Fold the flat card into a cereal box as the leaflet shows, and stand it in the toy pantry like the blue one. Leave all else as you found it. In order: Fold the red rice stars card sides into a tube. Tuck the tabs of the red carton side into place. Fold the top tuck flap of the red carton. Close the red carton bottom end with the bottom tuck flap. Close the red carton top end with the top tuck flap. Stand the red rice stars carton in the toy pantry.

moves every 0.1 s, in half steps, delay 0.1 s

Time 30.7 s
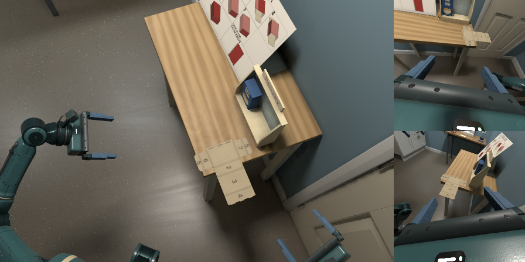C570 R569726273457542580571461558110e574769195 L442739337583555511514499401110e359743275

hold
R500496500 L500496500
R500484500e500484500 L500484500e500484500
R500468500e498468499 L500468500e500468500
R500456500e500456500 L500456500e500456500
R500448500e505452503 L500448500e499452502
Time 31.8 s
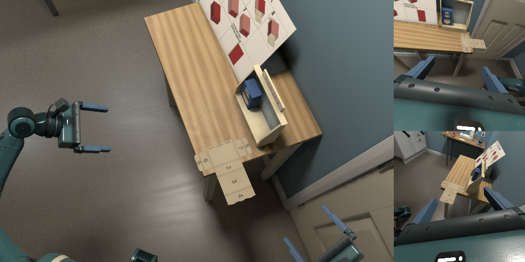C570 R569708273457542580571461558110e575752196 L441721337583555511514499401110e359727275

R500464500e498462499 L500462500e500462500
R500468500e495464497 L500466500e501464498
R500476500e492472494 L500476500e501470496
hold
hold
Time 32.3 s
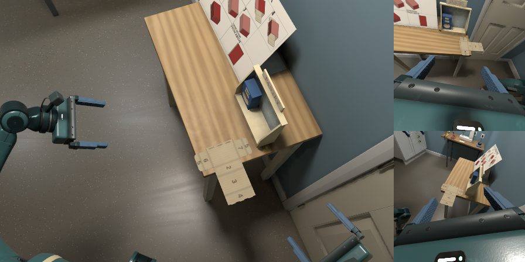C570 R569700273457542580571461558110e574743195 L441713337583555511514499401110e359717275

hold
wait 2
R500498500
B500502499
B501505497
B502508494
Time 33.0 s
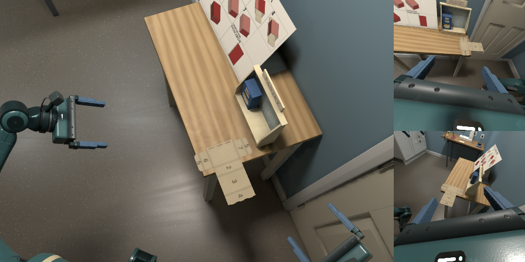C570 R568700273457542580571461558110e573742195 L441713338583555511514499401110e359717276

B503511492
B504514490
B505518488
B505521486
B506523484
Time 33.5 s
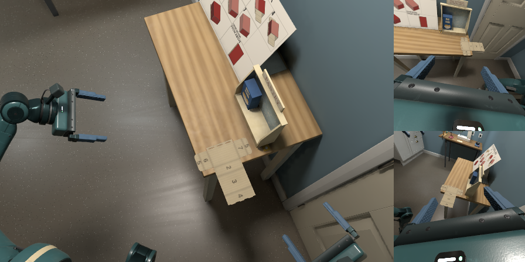C570 R565700275460541582573461556110e566742196 L441713344583555508510499401110e355717286

B507525483
B507527481
B508530479
B508532478
B509534477
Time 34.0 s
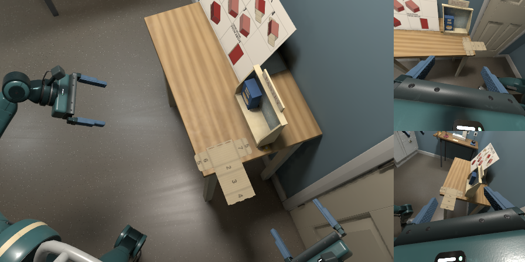C570 R559700277466541584577461551110e557742199 L440713354584555503504499400110e351717300

L500500500 B509535476
B510536475
B510537474
B510538473
B511539473
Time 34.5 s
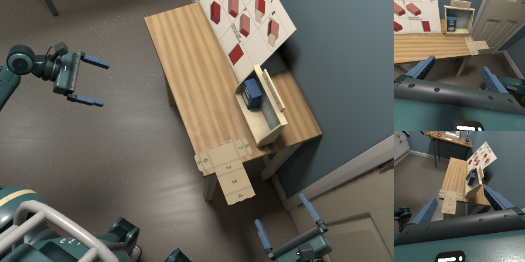C570 R551700281474541587581461543110e541742203 L439713369584555495494499400110e346717324

B511539473
B510538474
B510538474
B510537474
B510536474
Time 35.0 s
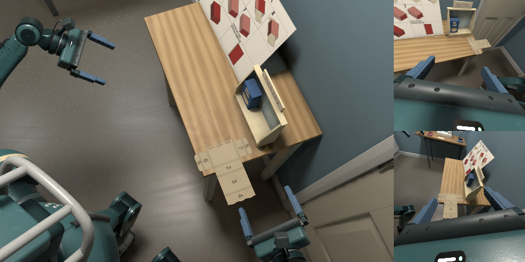C570 R543700287483541589585461535110e525742210 L440713386583555486484499401110e343717350

B510535475
B509534477
B508532478
B508530479
B508529480
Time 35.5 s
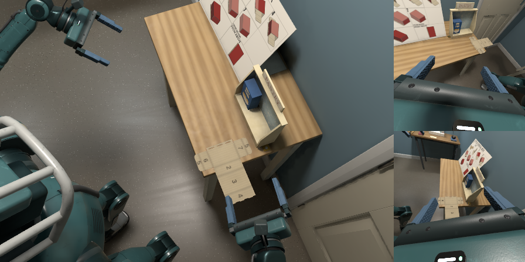C570 R536700292491542591588461527110e511742218 L443713401581555479475499403110e343717374

B507527482
B506524484
B505521485
B505518487
B504515489
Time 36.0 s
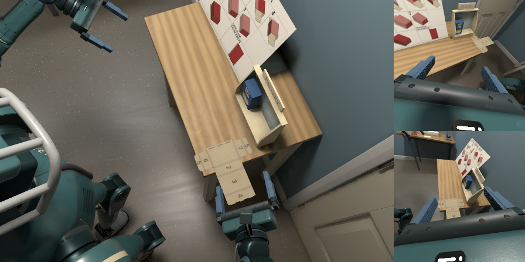C570 R531700297497542591590461521110e501742224 L446713411579555473468499405110e344717392

B503512492
B502509494
B501506496
B501503498
hold
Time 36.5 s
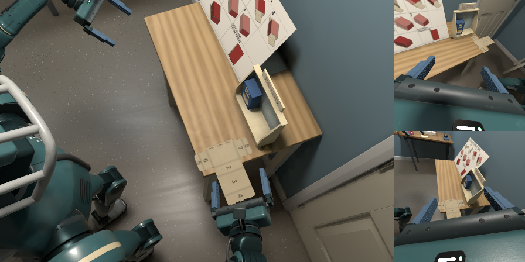C570 R529700299500542591590461518110e497742227 L447713416579555471466499406110e345717399

hold
hold
hold
R484494509512490505482 L512514486513512494460
R468488518524478511500 L527528471528528489460
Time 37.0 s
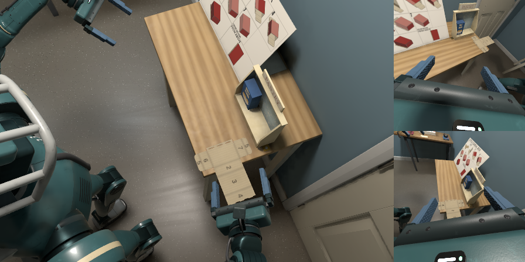C570 R527699300497538592590461519110e496743229 L448714414578554470462504408107e346718399

R460478519535472519500 L538536461539538484460
R455468516542468523500 L543538456546544480460
R461460508549470525500e464534559 L544538453552548478460
R470454497552476526500e461530564 L542534454554548477460
R481450487552480528500 L541530456554546477463
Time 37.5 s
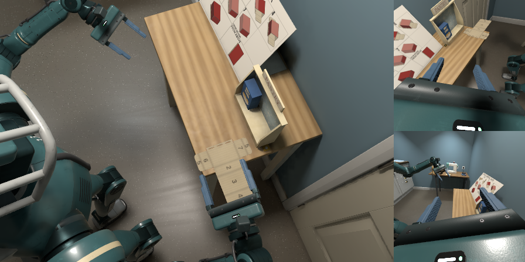C570 R518691303469500595591469529092e489750239 L459723404575555463436544437066e353724399

R493448477552484528500 L540528459552546478500
R507450469554488532500 L538526461554546477500
R519454461553492536500 L539526463554546477500
R532460455549496537500 L535524464554546477500
R543464449549498537500e467504556 L535522464554548477500
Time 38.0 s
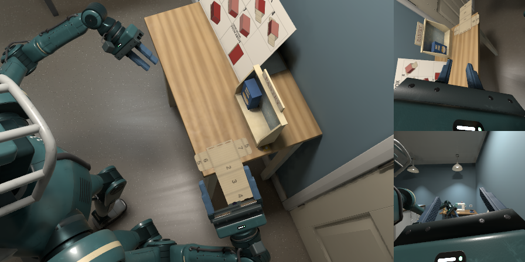C570 R519678295468445577595483528092e479756254 L470731393570559460435576498034e364730399

R554474444546502540500e467500556 L533520465554548477500
R562484441545504545500 L532522467552546478500
R571496439542504548500 L532522467552546478500
R579508438540506548500 L532522469554546479500
R584522439537506552500 L531522470554548479500
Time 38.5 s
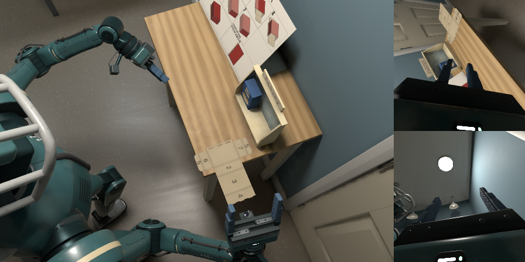C570 R536673279500412547596513525092e470756267 L479737384566565462465571561034e374733398

R587534442533506555500e475504514 L529522470552550480500
R587544448528504556500e476514482 L527520473552548480500
R587556455524504558500e476518468 L529520472553548482500
R583566464520502559500e478514469 L529522472553548482500
R580574476516498560500 L528522475553548482500
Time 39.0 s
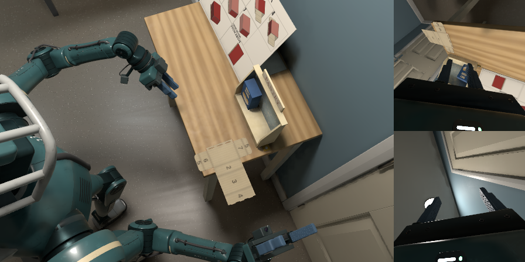C570 R560685265549416521579554530092e463758267 L487743376562572467514532594034e383733398

R574578490510494562500 L526522475552548484500
R565582501504490561500 L526522475552550486500
R550574512499486557500 L524520476550546487500
R536564522496484549500 L523518478545542489500
R524562532491482545500e541454306 L521518479543540489500
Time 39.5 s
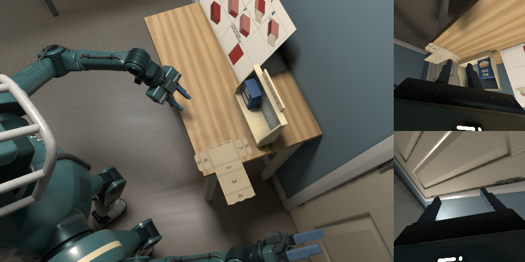C570 R577706264585453523537585538092e461762243 L494749369559577476556482581034e392731398

R515562542482480545500e556426320 L523520480545542490500
R506560546477478547500e569400341 L523520478547544490500
R494558548469474543500e576376364 L523520478547544490500
R481554548462472539500e581356388 L524522476550546491500
R473554542457472536500 L526522475554548492500
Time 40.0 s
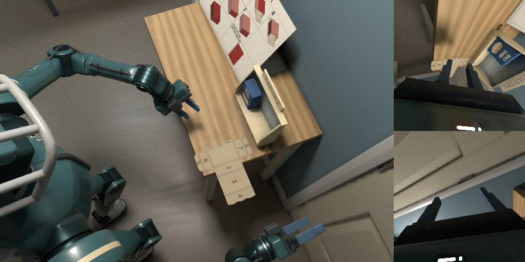C570 R579723275589497546493598520092e477741199 L501755363559580486578449536034e399729398

R467554535451472532500 L526522475556548491500
R461556524449470526500 L525522473554548492500
R457560517448468522500 L527522471555548494500
R454566508451466519500 L527522471556548493500
R452572502453462518500 L526522469556548491500
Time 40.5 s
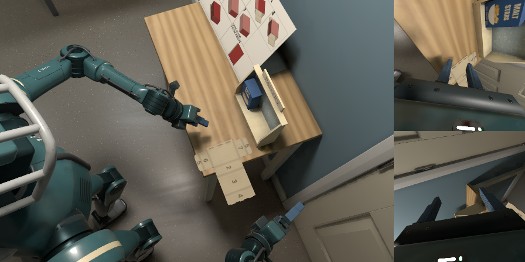C570 R569739282570543557470590469092e495701186 L508762356562579501575442469034e410726395

R449584503459456517500 L525522465556546491500
R443590505467452516500 L526522463558546491500
R440592504476454518500 L525522457558546491500
R440590504486456517500 L523520453555544489500
R442582503495462516500 L519522452551542489500
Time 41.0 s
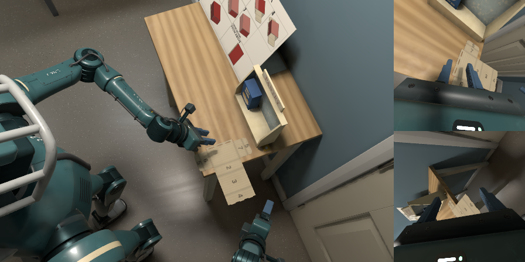C570 R555763282536571561477570432092e498698188 L515768345571569512544470415034e420723390

R448574499500468515500 L517520453546540488500
R460558498505476511500 L511516459536532489500
R470540499507484508500 L505512469524522491500
R485518500 L504508484511512495500
hold
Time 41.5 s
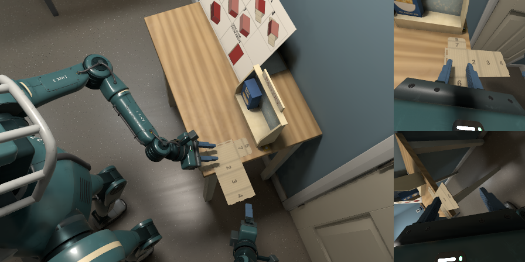C570 R544779282513572568486569429092e497706189 L518773335581557512515500401034e427723385

R500500500 L500500500500500500500
R500500500
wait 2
L499504498
L500518494
L499530490501498502500
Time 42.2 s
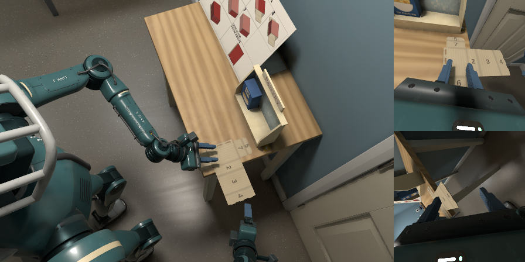C570 R543779282513572568486569429092e497706189 L519774334581557512514500401034e427724383

L500530492
L499524498
L500516500
L500512500
L500512500
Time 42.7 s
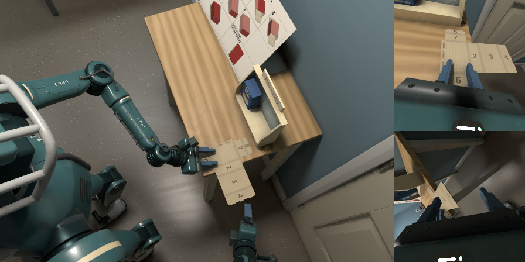C570 R543779282513572568486569429092e497706189 L519780333581557512515500401034e427727381

L498514501
L497514503
L497514503
hold
hold
R511526495504500499500
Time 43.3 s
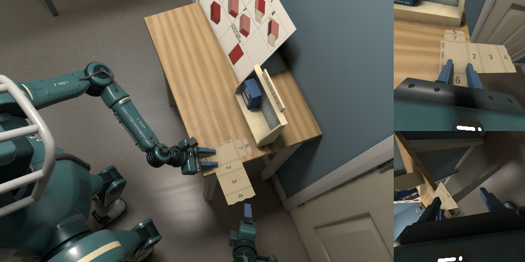C570 R543779282513572568486569429092e497706189 L519780333582556512515500401034e427728381

R518552490506498500500 L497516503
R510568499508498500500
R501570510510500497500
R494562523508502498500 L497514503
R490548530508502500500
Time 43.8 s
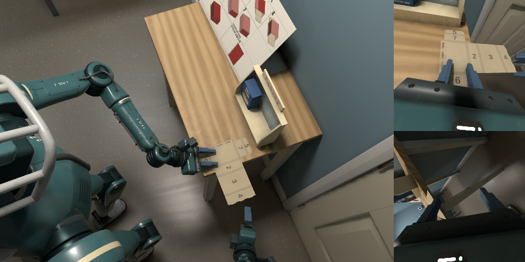C570 R545794282513567573488574434092e495718193 L519780333582556512515500401034e427728381

R488524541
R484500545
R488470535
R495450516
R496444514
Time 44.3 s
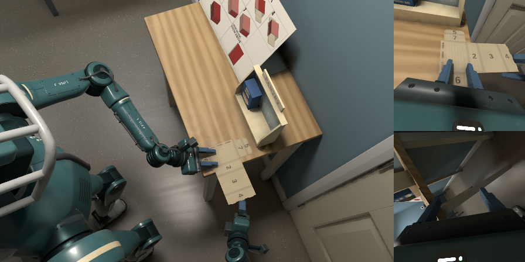C570 R542794292514565575488576436092e495724197 L519780333582556512515500401034e427728381

R493446519
R492444521496498501500
R491442524492496500500
R490440528488492502500
R489440533488488502500
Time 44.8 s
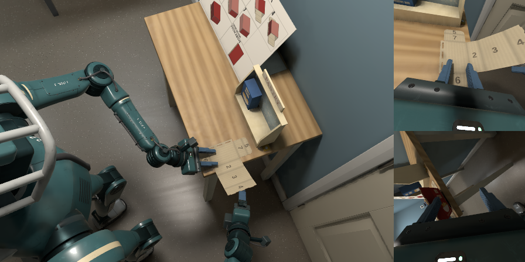C570 R540778297513568573488574433092e499715195 L519780333582556512515500401034e427728381

R488446537488486502500
R486452544486484502500
R486458550484482501500
R485466555484480501500
R486476557484480501500
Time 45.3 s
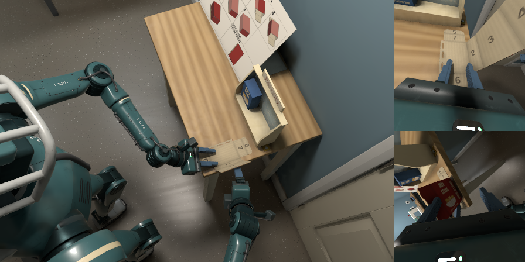C570 R536764309502577563498563423092e505715203 L519780333582556512515500401034e427728381

R485482559483478499500
R486492557480478498500
R487502554479478498500
R490510551476478497500
R491514547473480494500
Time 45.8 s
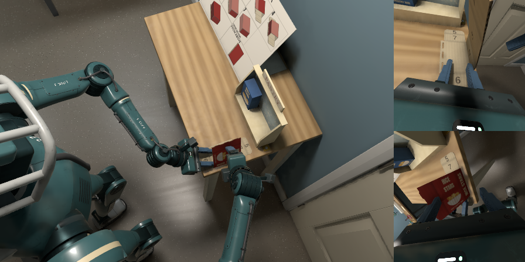C570 R532761324491588547516548413092e514719225 L519780333582556512515500401033e427728381

R490520543472482492500
R491526538472484492500
R495530531470486490500
R497530524470488490500
R497532518474492491500
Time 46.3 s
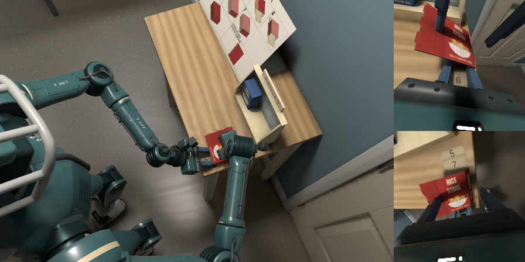C570 R530768334493598519532520408092e517718249 L519780333582556512515500401033e427728381

R497530511479498492500
R500518506488500493500
hold
R502502499
hold
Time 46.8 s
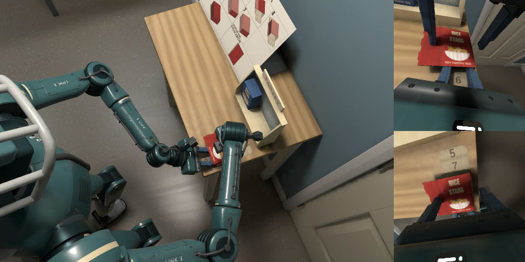C570 R529772336498600506535507407092e516718260 L519780333582556512515500401034e427728381

hold
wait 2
R502504501
hold
hold
R499506502491504499500
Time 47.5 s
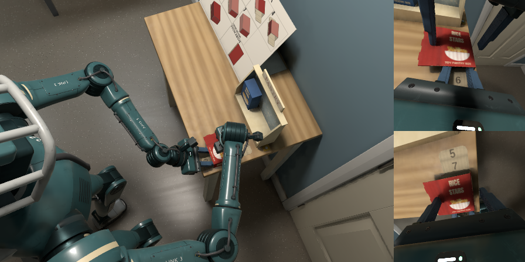C570 R529772336498600507535507407092e515718259 L519780333582556512515500401034e427728381

R497510505486506496500
R497518505491504497500
R498526501496502499496
R499528498
R501526498498500499495
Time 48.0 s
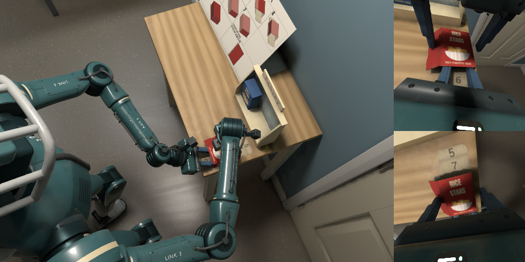C570 R529774337500600501532501405088e514718263 L519780333582556512515499401033e427728381

R502520499
R502516499498500501497
R500512500 L499510502
R500508500500500500496 L497504503
L484496501
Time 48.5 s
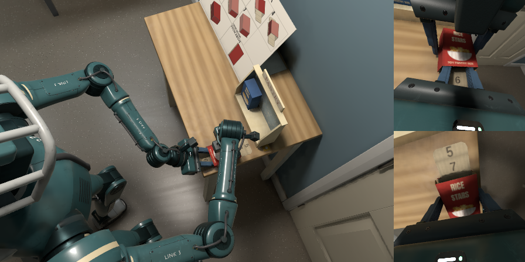C570 R529779337500600500532500405080e513720264 L519780333582556512515500401034e427728381

R502504499500500500497 L472486498
R500502500 L463474495500500500500
R499500502500500500497 L461468495
L474462489
L489458485
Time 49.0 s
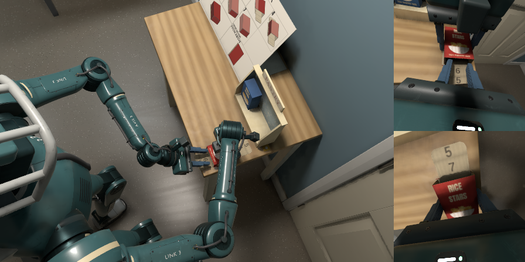C570 R529780337500600500532500405071e513720264 L511775332581557512515500401034e424726385

L510460491
L526470504
L536486514
R500502500500500500505 L534502515
L524512509
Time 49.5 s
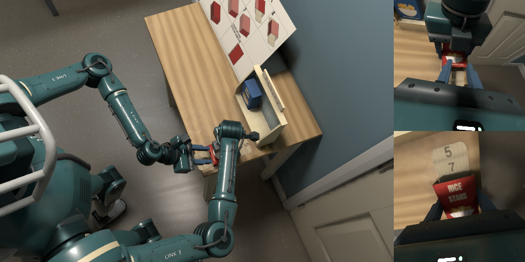C570 R529780337500600500532500405071e513720264 L514766332581558512515500401034e427722385

R500502500500500500497 L511516503
R500500500
L500504500
hold
hold
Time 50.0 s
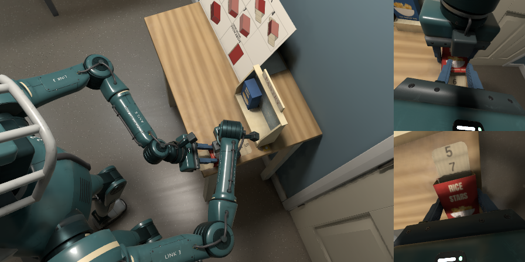C570 R529780337500600500532500405073e513720264 L517769333581557512515500401034e428723384

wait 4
R499500498
hold
R500500500
hold
hold
L500502500
L500506500
